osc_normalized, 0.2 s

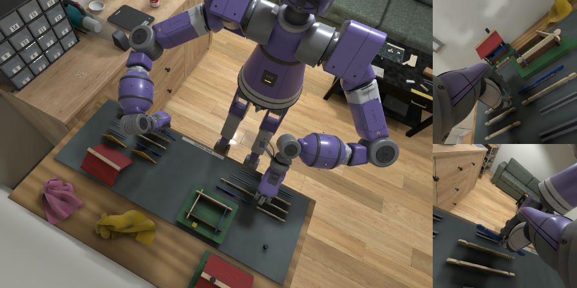R 317 -311 55, -6 1 -100, -98 18 6, 0, tips 15 39 124, 24 53 125, 6 54 125, -10 40 60. L 384 164 82, 8 7 -99, -100 -3 -8, 14, tips 15 -32 125, 24 -61 126, 6 -61 125, -10 -41 66. Base. Camera 739 54 970, -46 -13 -88, -45 89 11

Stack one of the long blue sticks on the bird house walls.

[0.114, 0.158, 0.080, 0.003, 0.002, -0.342, 1.00, 0.000, 0.000, 0.000, 0.000, 0.000, 0.000, 0.000, 0.000, 0.000, 0.000, 0.003, -0.010, -0.140, 0.206, -0.080, -0.065, 0.004, -0.026, 0.72, 0.000, 0.000, 0.000, 0.000, 0.000, 0.000, 0.000, 0.000, 0.000, 0.000, 0.000, 0.000, 0.000, 0.000, 0.000]
